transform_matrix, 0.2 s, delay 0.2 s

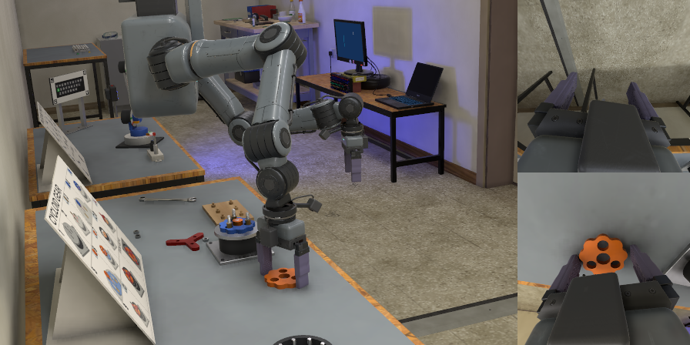R 261 -703 863, 0 0 -100, -65 76 0, 94. L 539 -4 855, 0 0 -100, 0 -100 0, 94. Base. Camera 168 -2047 1488, 4 96 -28, 100 -6 -7
right matrix: -0.760 -0.650 0.002 0.261 -0.650 0.760 -0.004 -0.703 0.002 -0.004 -1.000 0.863; gripper: 0.094
left matrix: 1.000 0.000 0.000 0.539 0.000 -1.000 0.000 -0.004 0.000 0.000 -1.000 0.855; gripper: 0.094
base: 0.000 0.000 0.000

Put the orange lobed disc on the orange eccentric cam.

right matrix: -0.760 -0.650 0.002 0.261 -0.650 0.760 -0.005 -0.703 0.002 -0.005 -1.000 0.863; gripper: 0.057
